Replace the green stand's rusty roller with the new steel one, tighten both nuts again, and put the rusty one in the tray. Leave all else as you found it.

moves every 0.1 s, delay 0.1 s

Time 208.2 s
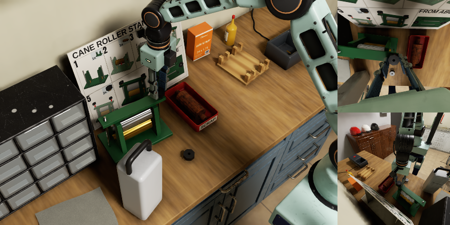C551 R497719451502600498557501582034e563606414

hold
R502500500500508499500
R501500500500515499500
R501500500500517500500
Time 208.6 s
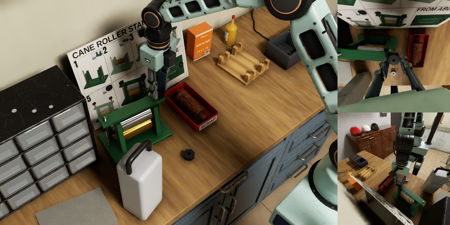C551 R497719451502600498566501575034e562606413

R501500500500516500500
R501500500500510499500
hold
R501500500500501500500
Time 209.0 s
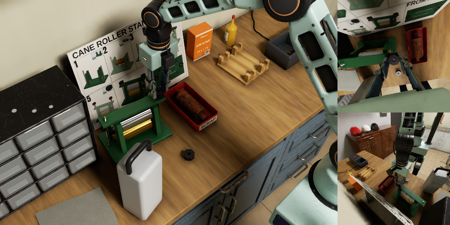C551 R497719451501600497576501565034e561605412

hold
hold
R501500500500508499500
R502500500500515499500
R502500500500518500500
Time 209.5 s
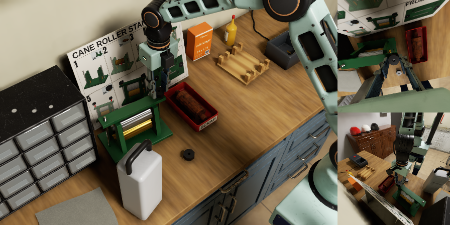C551 R497719451501600497581501559034e561605411

R501500500500516500500
R501500500500510499500
hold
hold
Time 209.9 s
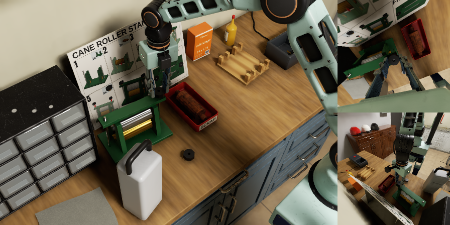C551 R496719451501600497590501543034e560605410

R501500500500508500500
R501500500500515500500
R501499500500517500500
R501499499500517500500
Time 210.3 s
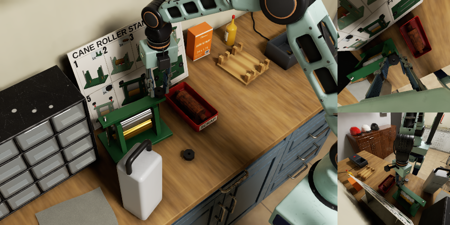C551 R496719450500600497595501530034e559605409

R501499499500511500500
hold
hold
R501499499500507500500
